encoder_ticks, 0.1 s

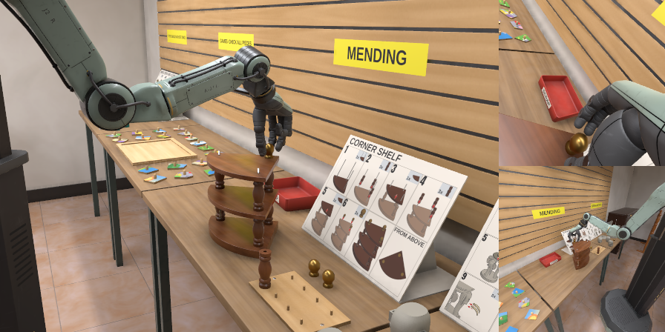R joints 53 21 86 19 -76 -30, 512 -445 249, 1 1 -100, 92 -39 0, 45, tips 19 24 149, 31 88 150, 8 88 150, -13 48 80. Torso joints 821. Base. Camera -750 -599 576, 95 16 -29, 16 -99 0
2656,2290,3032,2263,1188,1706,45,19,24,149,31,88,150,8,88,150,-13,48,80,821,0,0,2048

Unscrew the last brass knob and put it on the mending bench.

2614,2263,3073,2127,1223,1919,45,20,24,149,30,89,150,8,88,150,-13,49,79,821,0,0,2048
